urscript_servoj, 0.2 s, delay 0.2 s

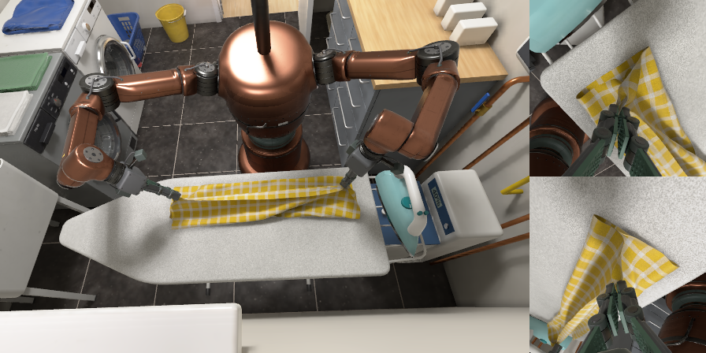R joints 112 92 -88 81 -42 87 -126, 624 -325 970, 2 53 -85, -65 -64 -41, 2. L joints 129 79 -97 88 -58 91 -104, 615 240 971, 1 -15 -99, 65 -75 12, 2. Torso joints 163. Camera 964 22 1730, -45 -5 -89, 3 100 -7
servoj([1.9538, 1.6137, -1.5371, 1.4170, -0.7401, 1.5268, -2.1982]) # right
rq_move(251) # right
servoj([2.2579, 1.3807, -1.6873, 1.5423, -1.0124, 1.5860, -1.8186]) # left
rq_move(251) # left
set_torso([0.163])

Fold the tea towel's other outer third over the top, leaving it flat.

servoj([1.8292, 1.7653, -1.4834, 1.6569, -0.7428, 1.4293, -2.7618]) # right
rq_move(255) # right
servoj([2.1754, 1.4960, -1.6169, 1.7875, -1.0511, 1.5304, -2.2794]) # left
rq_move(255) # left
